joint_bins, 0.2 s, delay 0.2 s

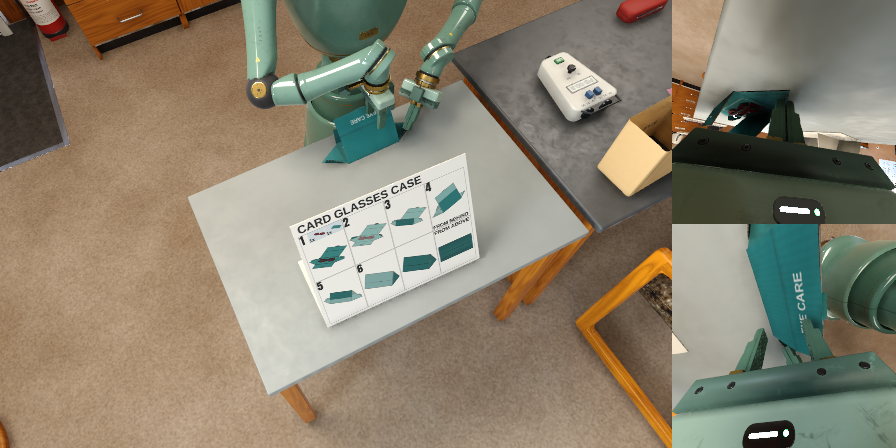R joints 49 27 -62 116 103 -137 33, 376 -99 103, 0 0 -100, -100 -1 0, 50. L joints 19 26 -53 109 45 -61 11, 386 2 17, 34 -59 -73, 87 50 0, 0. Torso joints 325. Base. Camera 1178 -553 1201, -45 17 -88, 45 89 -6

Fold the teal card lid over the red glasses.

125 128 127 129 125 129 128 129 128 128 128 128 128 128 128 0 128 128 128 128
